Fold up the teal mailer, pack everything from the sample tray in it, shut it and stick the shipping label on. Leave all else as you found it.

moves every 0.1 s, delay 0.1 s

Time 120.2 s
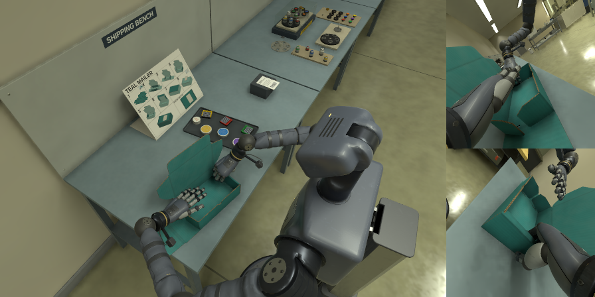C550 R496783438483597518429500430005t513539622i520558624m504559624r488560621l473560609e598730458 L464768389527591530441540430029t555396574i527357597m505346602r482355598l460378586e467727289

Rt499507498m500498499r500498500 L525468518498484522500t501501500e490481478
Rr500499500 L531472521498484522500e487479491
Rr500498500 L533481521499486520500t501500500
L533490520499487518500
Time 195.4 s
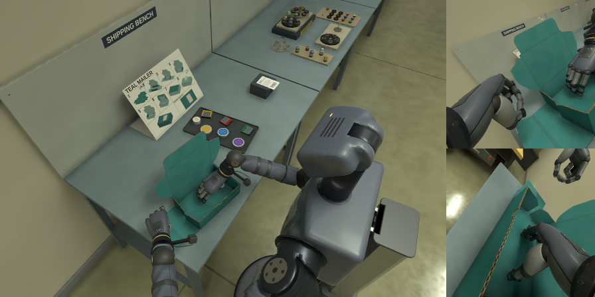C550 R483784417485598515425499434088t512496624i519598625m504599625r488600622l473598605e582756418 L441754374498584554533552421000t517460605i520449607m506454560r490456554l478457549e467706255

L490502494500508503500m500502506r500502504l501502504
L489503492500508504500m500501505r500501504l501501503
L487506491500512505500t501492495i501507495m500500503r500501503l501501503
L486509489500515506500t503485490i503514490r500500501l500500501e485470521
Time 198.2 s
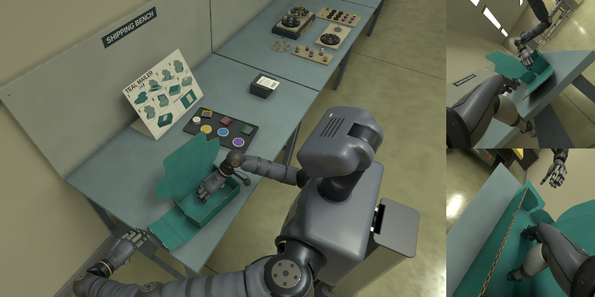C550 R483784417485598515425499434088t512496624i519598625m504599625r488600622l473598605e582756418 L416768352515584553440550437096t515513623i521396625m504395626r487397622l473398603e452699292

L500505502497500502500t500492502i500505501m500506500r500504499l500502501
L502517505489500509500t500488502i500510501m500512500r500511500l500504502e498486489
L504528508482500516500t500492502i500503501m500503500r500507500l500504502e497482485
L505534511480501519500t500501500i500497499m500500499r500501500l499502501e498486492
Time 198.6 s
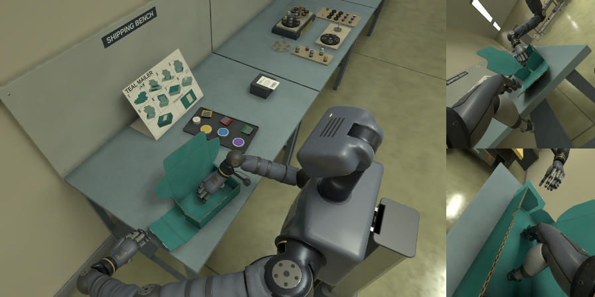C550 R483784417485598515425499434088t512495624i519598625m504599625r488600622l473598605e582756418 L417776353503592540435532431084t515503625i521404627m504403626r487403622l473403606e452695288

L508533513483501516500t500497500i500500499m500504500r500505500l499504502e498491502
L517520522492500508500t500497500i500507499m500504500r500505500e499494504
L521504526500500500500m500505500r500505500l500502501
L519496521508500492500t500498500i501503498m500496500
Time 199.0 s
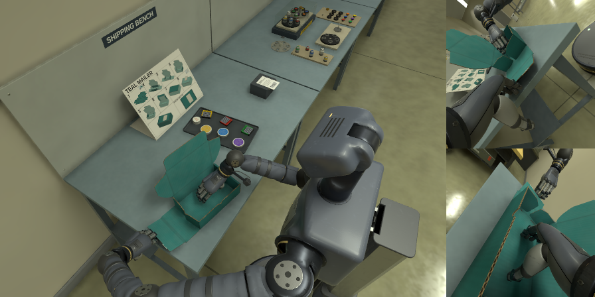C550 R483784418484598515425498434087t514494624i519594626m504599625r488600622l473598605e582756418 L421784359489596527432513428071t515501625i520411627m504419625r487411622l472407608e451692289

L515495516514501486500t500498499r500499500l500501501
L512496514515502484500t500498499i501498499m500491500
L510496513515502485500t500497499i500499499m500492500r500501500l500501501
L507495510515501486500t500495500i500502500m500498500
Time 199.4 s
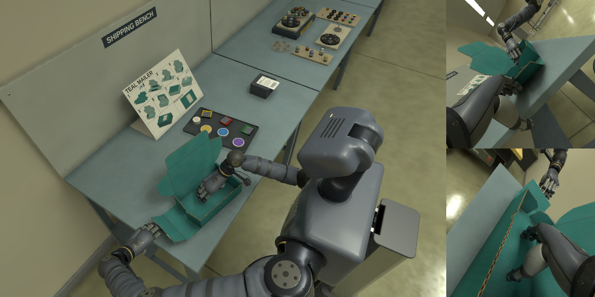C550 R484784418484598515425498434087t514495624i519594626m504599625r488600622l473598605e582756418 L427780365510587547437543435071t515498624i521411625m504412625r487410622l472408608e453702290

L506490508514500487500t500489501i500505501m500504500r500503500l501503501
L509485511508500492500t500481500i500510500m500506500
L512481515m500505500r500503500l500501500
L513478516t500505499i500498499m500497500
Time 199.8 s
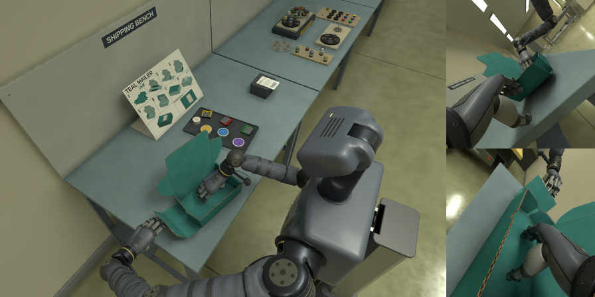C550 R484784418484598515425498434087t514495624i519595626m504599625r488600622l473598605e582756418 L432773370521579558443558441046t515481624i521420625m504419625r487413622l473412610e454704290

L513480517t500509500i500496500m500496500r500503500
L515485519l499498499
L517488520t500501500i500500501m501499500r500503500l499500499
L517489521m500501500l500503500e498489499
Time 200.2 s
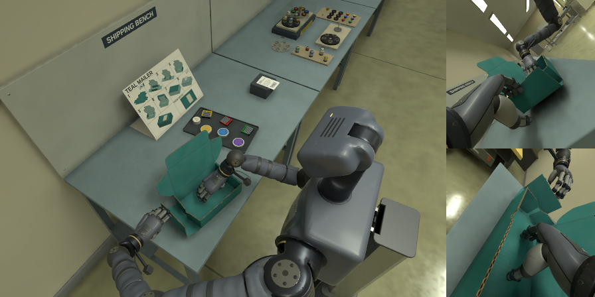C550 R484784418484598515425498434087t514495624i519594626m504599625r488600622l473598605e582756418 L439765377520579558443558441057t515489624i521419625m504416625r487416622l473416611e453698287

L520491524m500502500l499498499e497491504
L527496532i500498500l499496498
L532503536498499503500i500498499l499495498
L529510533493497513500i500498499l499496498
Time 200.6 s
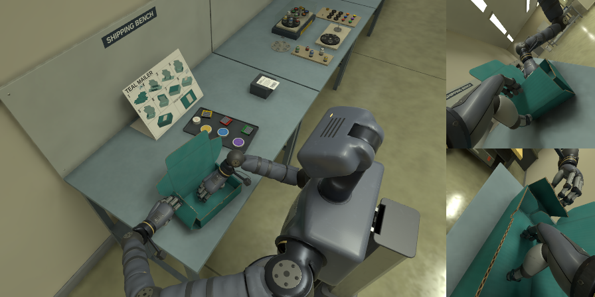C550 R484784418484598515425498434087t514495624i519594626m504599625r488600622l473598605e582756418 L452763390519580557443556440055t515489624i521418626m504417625r487417622l474419611e452696290

L522514524489496522500l499496498
L514515514487496524500l499496498
L506513507489497521500l499496498
L500507503494498512500l499497498
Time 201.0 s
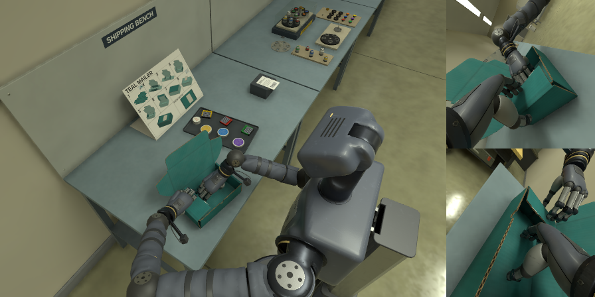C550 R484784418484598515425498434087t514495624i519595626m504599625r488600622l473598605e582756418 L458769397488589543432524430056t515489624i521416625m504417625r487417622l474418611e450685297

L498503501l499497498
L497502500i500501501l499497498
Li501502501l499496498
Ll499496498
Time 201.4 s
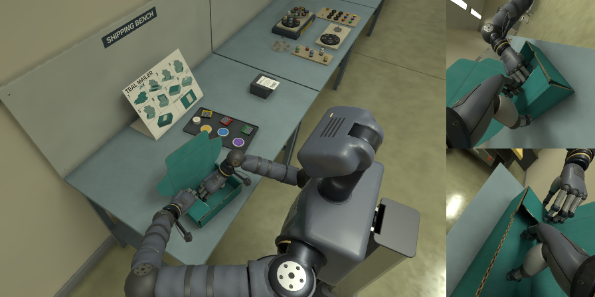C550 R484784418484598515425498434087t514495624i519595626m504599625r488600622l473598605e582756418 L458769396484589542432521429056t515489624i521416626m504417625r487417622l474419611e449684298

Ll499496498
L499503501t500498500i500503500m500503500r500502500l499494498
R501507501497500502500 L501508504497501503500t500493500m500502500l499499498
R502503502492500506500 L503515508493502506500t501482498i500509499m500504500r500504500l499502498
R502503505493500506500t503501501i501502500 L502516508491502507500t502471494i500515498m500507499
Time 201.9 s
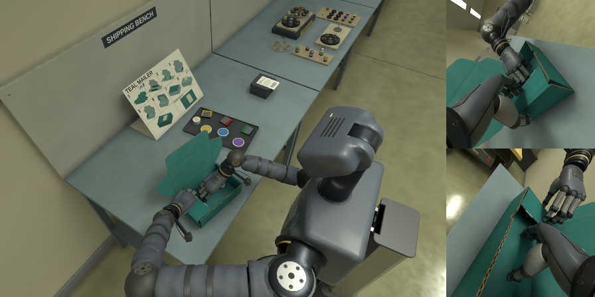C550 R484784417482598512425494434091t512493623i521598625m504599625r488600622l473598605e584756418 L458771397482590540431518430050t516484624i521419626m504420625r487419622l473418611e450682303

Rt504502501 L500514506491501506500t502468490i500519497m500510498r500505500l500504499
Rt504502501 L499511504491500506500
Rt505503501 L501512504490500506500t504475491i499517496m500510498r500508500l500508500
Rt505506502 L501513505491501504500t505482495m500507499r500508500l500508500
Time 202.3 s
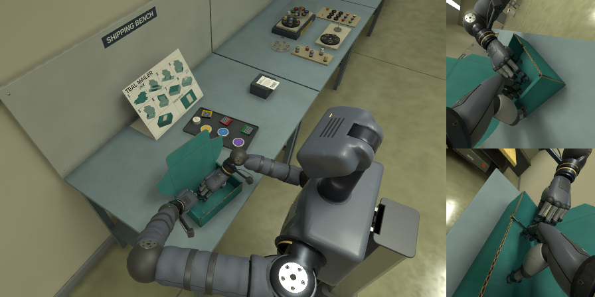C550 R484783418479597509425490435094t512490623i521599625m504599625r488600622l473598605e585756418 L457776398473592528430501429019t514465620i521431624m504430623r487425622l473423609e451674315

Rt506508502 L501512505492501503500t504485496i500512497m500505500r500507500l500507500
Rt506509503 L498514503494500502500i500509498
Rt507509502 L496516502495500501500t503484495i500507499m500501501
R498506500t508509502 L494518500496500499500
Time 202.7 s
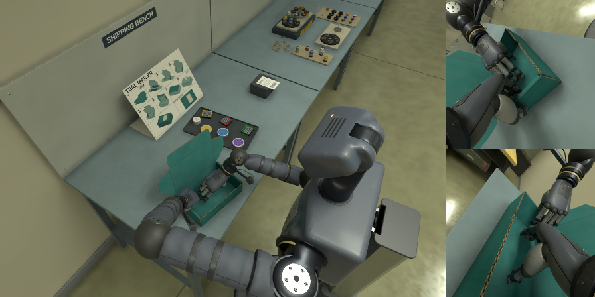C550 R484783418478597509425489434093t512492624i521599625m504599625r488600622l473598605e585756418 L457778399470593520430492429017t515467622i520434623m504435623r487433622l473431609e454671323

Rt509509502 L493519500498500497500t503480493i501509499
L492520499500500497500t504472488i500515496m501506498
Rt509509502 L492520498501500497500t504471487i500516496
Rt510510502 L491519497502499498500t504471487
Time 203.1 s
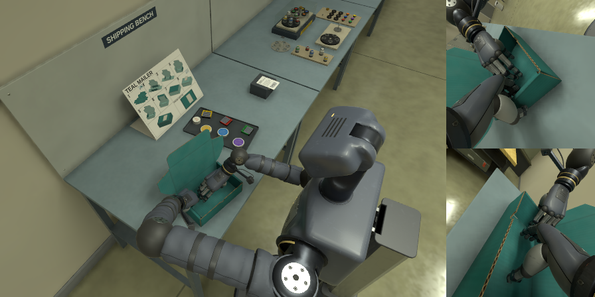C550 R485783418478597509425490434092t512492624i521599625m504599625r488600622l473598605e585756418 L457780399473594520429495430020t515467622i520432624m504432624r487433622l473431609e453676321

L491519497502499500500
Rt511510502 L491518498501500501500
L490518498501500501500r501505498
Rt511510502 L490518498501499501500
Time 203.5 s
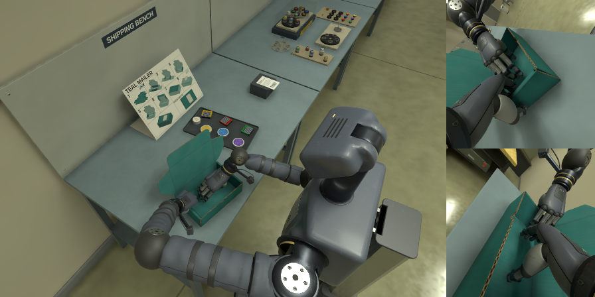C550 R485783418478597509425489434091t513493624i521599625m504599625r488600622l473598605e585756418 L456780399475594525429500430018t515464621i520430624m504431624r487432622l473431609e452679316

L491518498501499501500
Rt511510502 L491517498501499502500
L491517498501499503500
Rt511510502 L490517498500499503500
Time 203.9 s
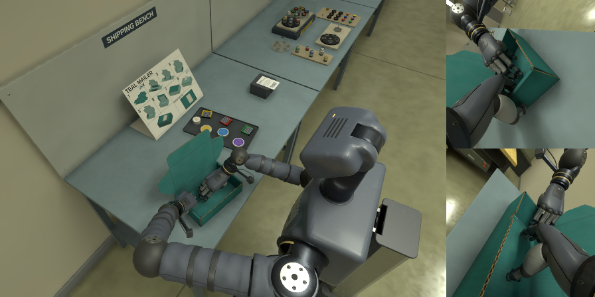C550 R485783418478597509425490434090t514494624i521599625m504599625r488600622l473598605e585756418 L456780398474592529429502430018t514464621i520430624m504431624r488433621l473431609e451682313

hold
hold
L491513499
L492509500
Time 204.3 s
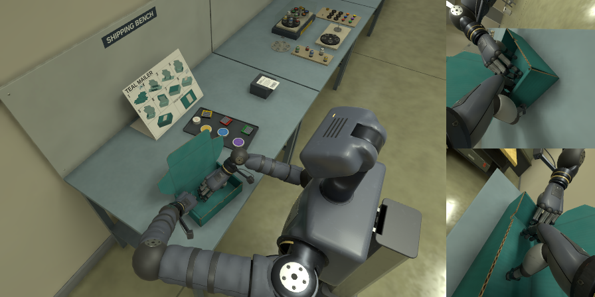C550 R485783418478597509425490434090t515495625i521599625m504599625r488600622l473598605e585756418 L456780398473591530429502430018t515463620i520429624m505430625r488433621l473431609e451682312

L493506501
L493503501
L494503501
Rt508510502
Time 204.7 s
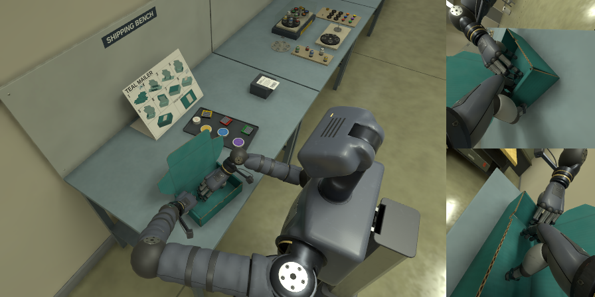C550 R484783419479597510425490434090t517494625i521599625m504599625r488600622l473598605e585756419 L456780398473592529429501430018t515463621i521429625m505430625r488433621l473431609e451680313

L494503501
Rt507510502
Lt504473487i500523494m500513496l500504500
hold
Rt506510502
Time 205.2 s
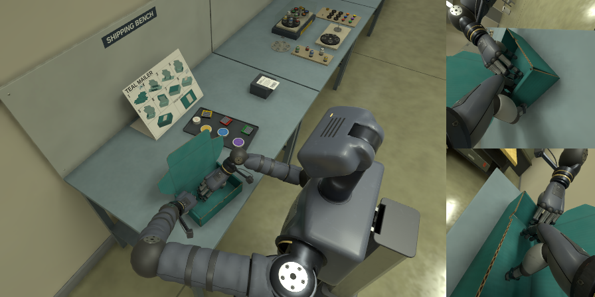C550 R484783419479597509425490434090t517494625i521599625m504599625r488600622l473598605e585756419 L456780398473592529429501430017t516463621i521430625m505431625r488433621l472433609e451680313

hold
Rt506510501 Lt503471486m500510497l500501500
Rt506510501
Lt503474487i499515495m500508498r500502500l500503500
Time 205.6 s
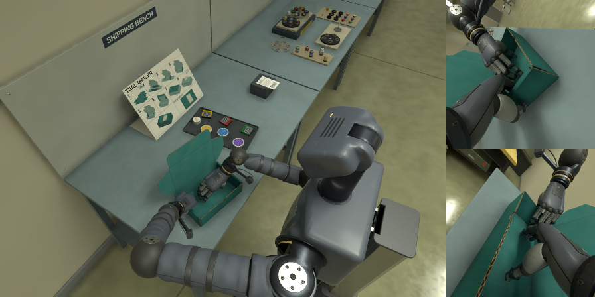C550 R484783418479597509425490434091t516493624i521599625m504599625r488600622l473598605e585756418 L455780398472592529429501429003t516457620i522439624m505438623r488436620l472435609e451680313

Rt505512502 Lm500509498
L499502503501500499500i498516494l500503500
L498501503503500497500t503474486r500503499
Rt505512502 L498500502504500496500
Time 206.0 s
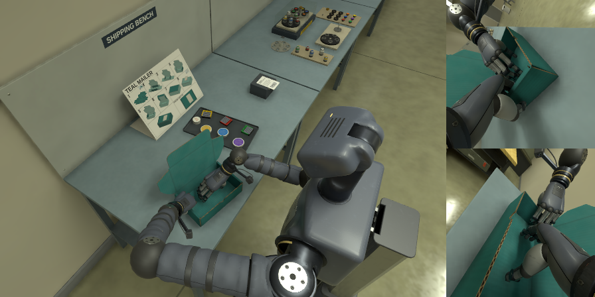C550 R484783418479597509425490434091t516493624i521599625m504599625r488600622l473598605e585756418 L455780398473592530429502430003t516457621i521439624m505438624r488437621l472437609e451682311

L498499502505499495500
L498498502504499496500i500515495l502503499
Rt504513502 L498498503503499498500
L498498503
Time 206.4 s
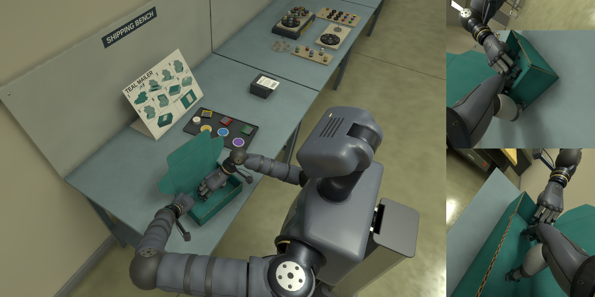C550 R484783419479597509425490435091t516493624i521599625m504599625r488600622l473598605e585756418 L455780398478591534429510430003t515457621i521440624m505438625r488436621l472436610e450686307

hold
Rt504513502
hold
Rt504514503
hold
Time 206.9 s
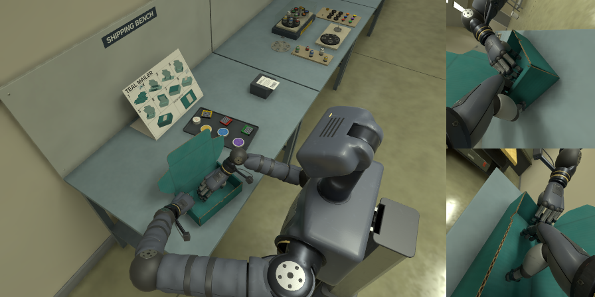C550 R484783419479597510425490435091t515494624i521599625m504599625r488600622l473598605e585756418 L455780398479591535430510430003t515458621i521440624m505438625r488436621l473435610e450686307

Ll501503499
L499500502499500499500t502479489i499511495m500507497
L499500503494501496500t501484493i499508497m500505498r500502500l500503499
Rt504514502 L499501504490501494500t501488495i500506498m500504498l500502500
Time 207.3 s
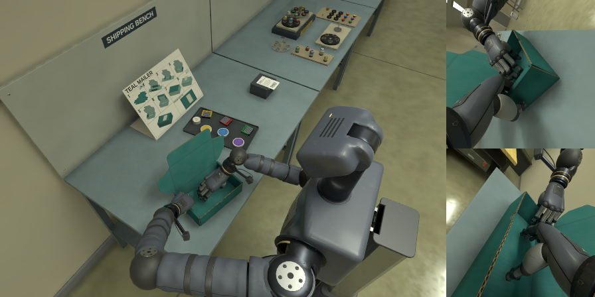C550 R484783418479597510425491435090t515494625i521599625m504599625r488600622l473598605e585756418 L454780398481593531429509430004t515458621i521439624m505438625r488436621l473436609e451684310

Rt504513502 L500501504488501494500t501490497i500505499m500503499r500501500l500501500
R500503499 L500501504487502494500t500491497i500503499m500502499r500501500
R500494499 L500502504487502494500t500491497m500501500l500501500e507496525
R501480500499502502500 L500503503489502495500t500489496i500504499m500503500e506502518
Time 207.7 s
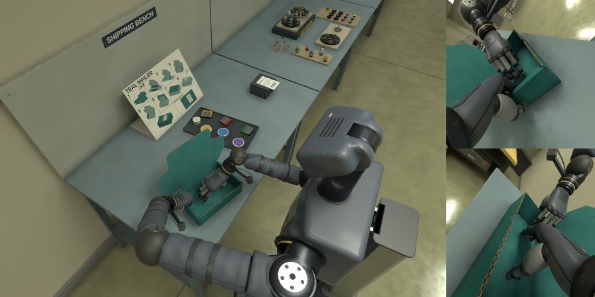C550 R484782418479597509425490434081t517503626i521599625m504599625r488600622l473598605e585756419 L454780400490598514428503431005t515459622i521439625m504438625r488437621l473437609e453679322

R504460503502508504500t500498500 L500503500494501497500t500491497
R508449501505514505500t497491498
R510448491507518506500t497490498 Lt500492497
R510455483507517505500e501502490
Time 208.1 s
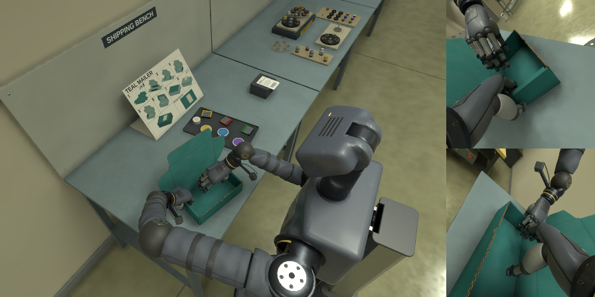C550 R487762418475595520415488449086t516498625i521599625m504599625r488600622l473599605e586757415 L454780400492599510427501432005t515459622i521439625m504438625r488437621l473437609e454680324

R508468479505512504500t499496499e499501496
R505482482503506502500e498500500 L501503499499500500500
R502493490e498499502
R500499498500501500500e500499502
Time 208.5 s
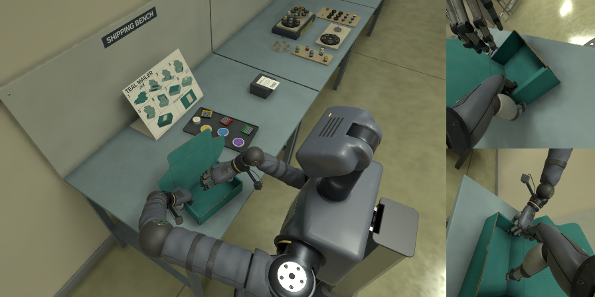C550 R489752411474593528410487459090t515494624i521599625m504599625r488600622l473599605e585757414 L454780400492599509427501431005t515459622i521439625m504438625r488437621l473437609e454679325

hold
hold
hold
R500500500
Rt510507502i500505498m500502500
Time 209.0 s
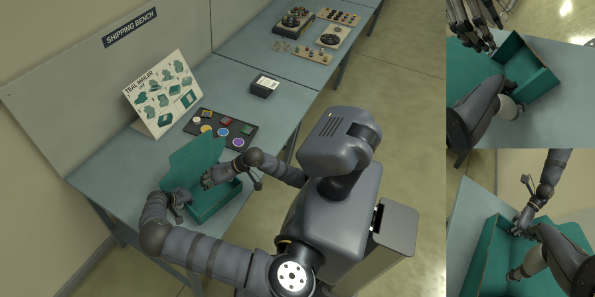C550 R489753411474593527410487459090t515494624i521599625m504599625r488600622l473599605e585757414 L455780400492599509427501431005t515459622i521439625m504438625r488437621l473437609e454679325

Rt541531498i501515494m500514499r499506499l499502499
Rt557559482i504533482m500534492r498516495l496507496
Rt543579462i504532480m500542484r496535484l492514491
Rt501579453i504526479m500532483r496532483l490519485
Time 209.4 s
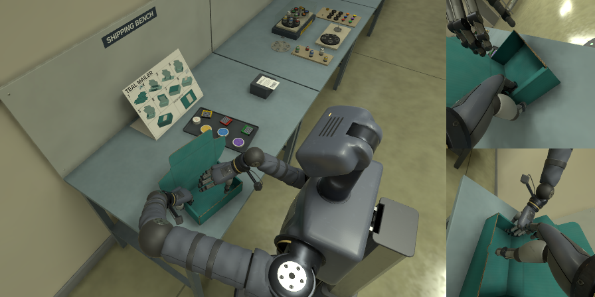C550 R489753411474593527410487459066t576551607i524630610m504633618r486620616l469604603e585757414 L455780400492599509427501431005t515459622i521439625m504438625r488437621l473437609e454679325

Rt480552468l492517485
Rt486520487i501505495m500509491r498510491l495512487
Rt493503500i498495505m500502498r499505495l497507492
Rt497490508i492467524m500474516r500486510l498501498
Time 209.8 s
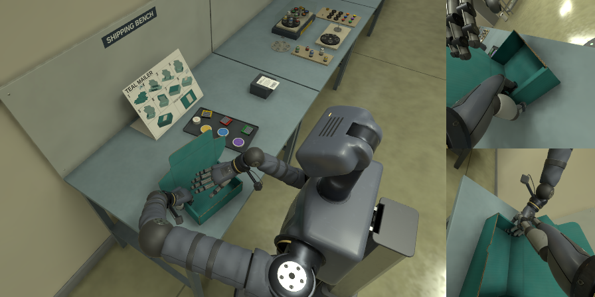C550 R489753411474593527410487459031t561600577i526641600m504651604r482643600l461620589e585757414 L455780400492599509427501431005t515459622i521439625m504438625r488437621l473437609e454679325

Rt490476512i491435529m500419514r503440519l503471515
Rt480463508i494421517m502401476r506407491l512432505
Rt469457496i498443503m502430454r507422457l516425473
Rt475468493i500473498r500462453l510455456 Lt501491497r500500501
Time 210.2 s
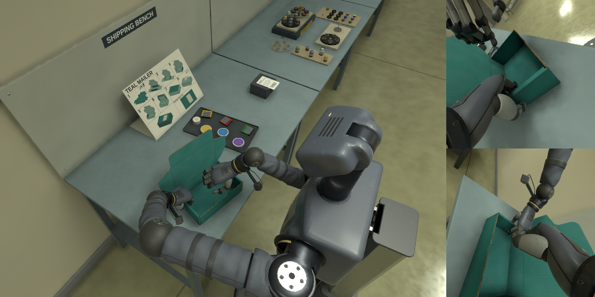C550 R489753411474593527410487459000t537564587i516560627m505547591r489548595l471550593e585757414 L455780400492599509427501431005t515459622i521439625m504438625r488437621l473437609e454679325

Rt484481496i500492499r501492475l506488471
Rt494496497r501499493l503499491 Lt502491497r500501500
R499500499t498498498i500497499m501500495r501500495l501500495 Lr500503499
R492503491498499500500t499498498e496498509
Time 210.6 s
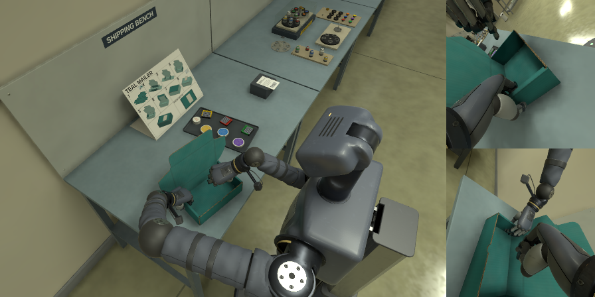C550 R489753411474593527410487459000t522546581i517551626m506543577r490540569l478538562e585757414 L454780400492599509427501431005t515459622i521439625m504438625r488438622l473437609e454679325

R483507480495499501500i501497499e491496516
R474511469490498502500e486501497
R468513461485497503500e484505477
R467513459485497504500i500498500e484505473
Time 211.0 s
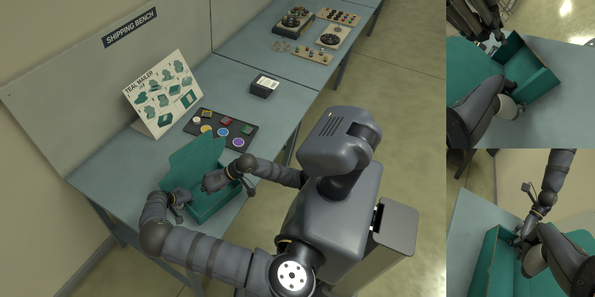C550 R478757398471595513411479459000t521544580i518549625m507543574r490540567l478538559e579757413 L455780400492599509427500432005t515459622i521439625m504439625r488438622l473437609e454679325

R470512462488497503500e485503477
R481512476493498502500i500499500
R493513491
R500514500499500501500
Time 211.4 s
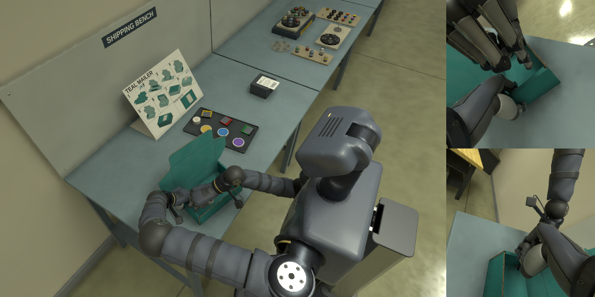C550 R469763387468595502413472459000t521544580i518547624m507543574r490540567l478538559e575758406 L455780400492599509427501432005t515459622i521439625m504438625r488438622l473437609e454679325

R502513502 Lt501490496i499505499r500501500
R501511501
R501509501
R501509501 L500503499
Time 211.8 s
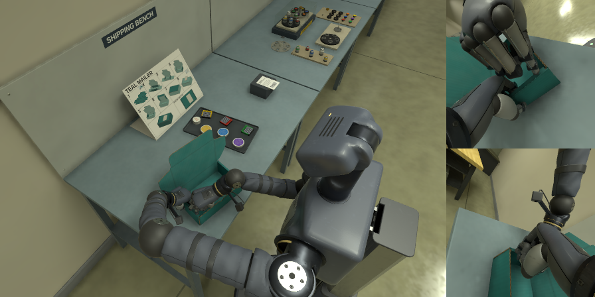C550 R470766387467594501414470459000t521544580i517547624m507543574r490540567l478538559e578758406 L455780400492599509427500432005t515459622i520439625m504438626r488438622l473437609e454680325

R501512502 Lt501492497i500504499
L500503499t501496499i500502500m500501500r500501500
Lt500501500i500499500m500499500r500499500
R500511502 Lt500502500i500498500m500498500r500498500l500498500
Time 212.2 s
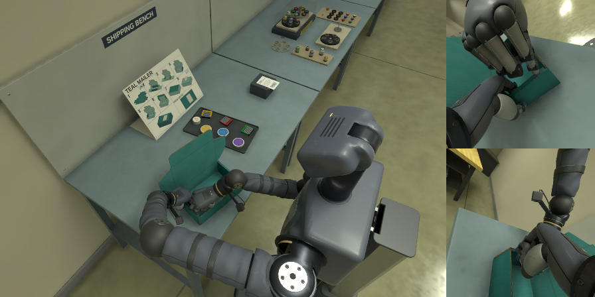C550 R470767387466594501414469459000t521544580i517549625m507543574r490540567l478538559e579759406 L455780400492599509427500432006t514460622i520438626m504438626r487437622l473437609e454680325

Lt500503500i500497500m500497500r500496500l500496500
Lr500498500
hold
Ri500498499 Lt501504501
Lt501506502i501501500m500501500
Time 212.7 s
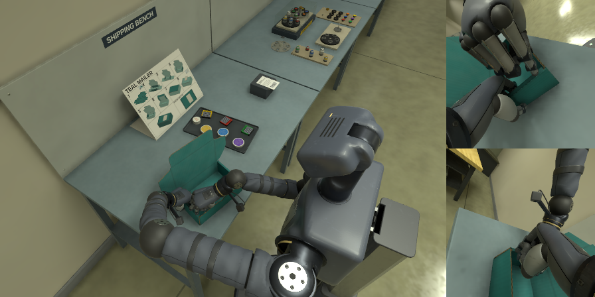C550 R470767387466594501414469459000t521544580i517549625m507543574r490540567l478538559e579759406 L455780399492599509427500432012t514463622i520435626m504435626r487434622l473433609e454680325

Ri500497499 Lt500506502
Lt500505501
Ri500499500 Lm500500499
Ri500497499
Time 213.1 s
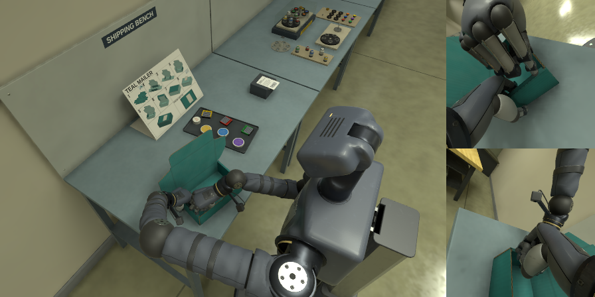C550 R470767387466594501414469459000t521544580i517549625m507543574r490540567l478538559e579759406 L455780399492599509427500432018t515469624i521436626m504436626r487434622l473433609e454680325

hold
Ri500496499
hold
R500507501
R499503501 Lt500502500i500498499m500498500r500498500l499498500
R499495501 Lt500505500i500494499m500495500r500496500l499495500
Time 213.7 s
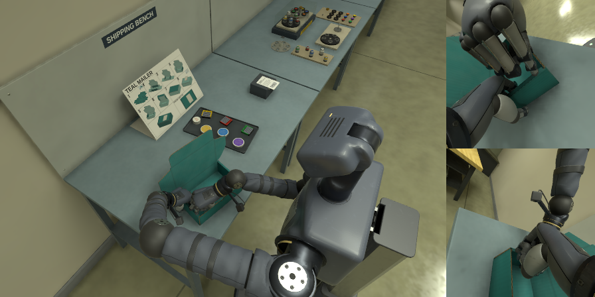C550 R470767387467594501414470459000t521544580i517549625m507543574r490540567l478538559e578759406 L455780399492599509427500432020t515471624i521436626m504435625r487434622l473433609e454680325

R499487500i500496499e492499503 Li500495500
R500487500i500499500 Ll500497500
Ri500501500
R500499500i500502501
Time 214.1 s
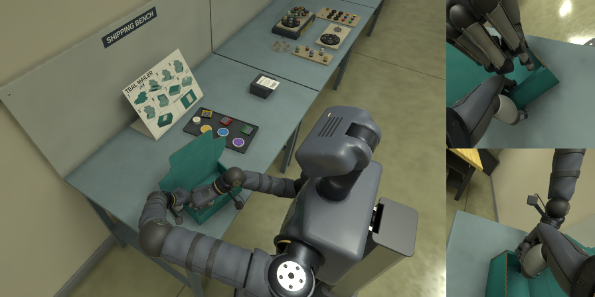C550 R470763387468595501413471459000t521544580i518546624m507543574r490540567l478538559e576758406 L454780399492599509427500432029t515475624i521430625m504430625r487431622l472428609e454680325

hold
hold
hold
hold
L501500500
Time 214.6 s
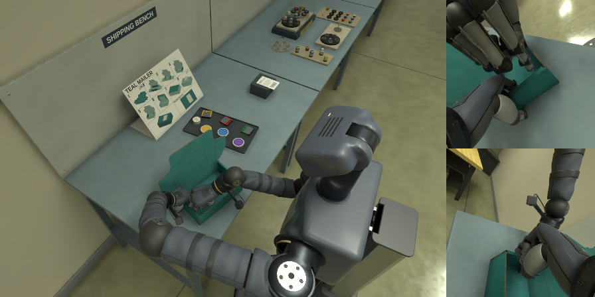C550 R470763387468595501413471459000t521544580i518548625m507543574r490540567l478538559e576758406 L455780399492599509427500432029t515475624i521430625m504430625r487431622l472428609e454680325

R501499499 L502500499
hold
hold
R507488503 L500499500t500502500i500499500m500499500r500498499l500499500
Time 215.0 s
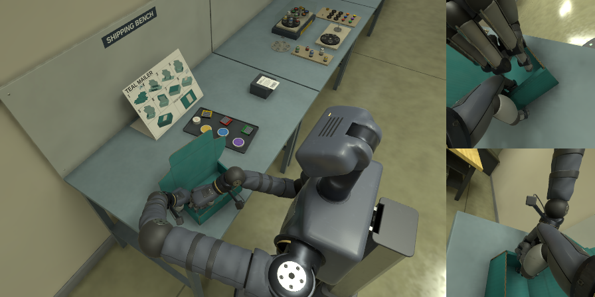C550 R470762387468595501413471459000t521544580i518548625m507543574r490540567l478538559e576758406 L455780399492599509427500432029t515475624i521430625m504430625r487431622l472428609e454680325

R516476508 Lt500504500i500497500m500497500r500497499l500497500
R527476520 Lr500497500
R537481531e527497524 L501497500t500504500i500497500m500497500r500496500l500496500
R542486536498502504500e543499511 L501484502500498500500i500498500m500498500e497491493
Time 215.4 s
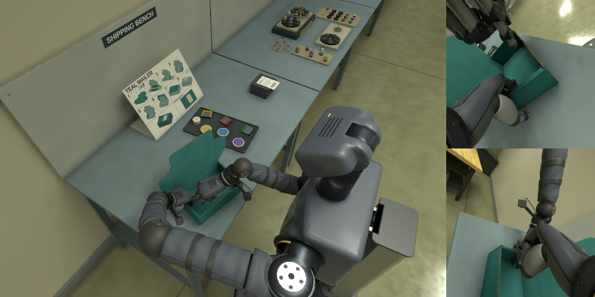C550 R481753395467595501413471460000t521544580i518548625m507543574r490540567l478538559e582758412 L455780399492599509427501432036t514479624i521427625m504427625r487427622l472425609e454679324

R543491539497505508500e556499495 L500468502501495499500e495482483
R541493540497507510500e559496483 L500452495503489498500i500499500m500499500e493469471
R539493542496508512500e560489486 L500442486505483497500
R538494545496509512500e561482496 L498443474505481496500
